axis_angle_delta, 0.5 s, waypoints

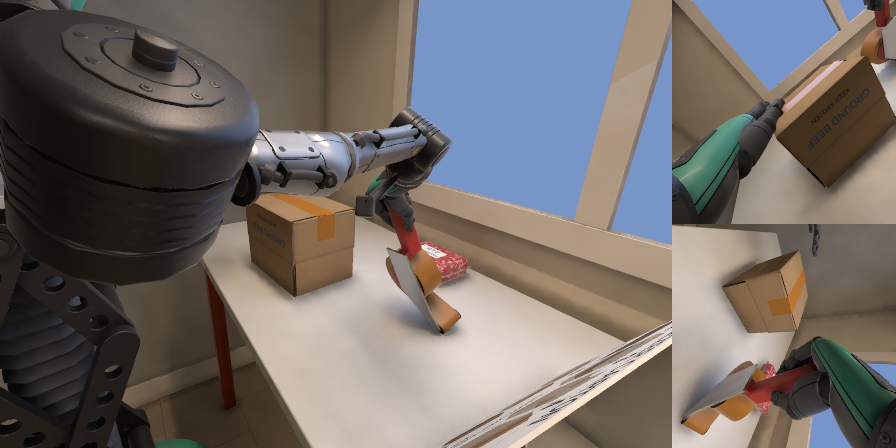R 500 -284 227, 60 -2 -80, 5 100 2, 16, tips 15 31 124, 20 62 125, 4 62 125, -12 55 121, -28 60 109. L 354 183 178, 42 -15 -89, -85 29 -45, 30, tips 55 -104 74, 27 -143 97, 4 -154 102, -17 -142 101, -40 -122 86. Base. Camera 39 -647 435, 61 72 -34, 77 -64 1

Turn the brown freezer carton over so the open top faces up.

right position: -1.5 0.0 -2.3; rotation: -0.12 0.99 0.08 1.4; gripper: 0.1; thumb: 0.2 3.3 -1.4; index: 0.0 -2.0 -0.8; middle: 0.1 -1.1 -0.5; ring: 0.0 -0.3 -0.2; little: 0.0 0.0 0.0
left position: 0.0 0.7 0.1; rotation: 0.88 0.01 0.48 0.2; gripper: 2.9; thumb: 0.0 0.0 0.0; index: 0.0 0.0 0.0; middle: 0.0 0.1 0.0; ring: 0.0 -0.3 -0.4; little: 0.0 0.1 0.1
base: 0.0 0.0 0.0
